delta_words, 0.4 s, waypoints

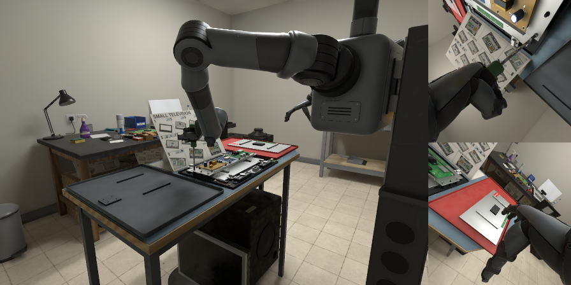R 503 186 1373, 0 100 0, -83 0 55, 96, tips 17 -26 116, 31 121 114, 6 122 115, -20 122 111. L -158 199 976, -97 23 10, -17 -34 -93, 0, tips 23 -36 94, 25 -43 67, 6 -38 65, -13 -36 58. Base. Camera 370, 0 22 98, 100 1 0

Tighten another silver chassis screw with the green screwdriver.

R right 0t500497498i500500501m500500500r500500500 L right 6 down 1 away 21 cw 18t500499500i500498497m500494501r500493503 B500500500
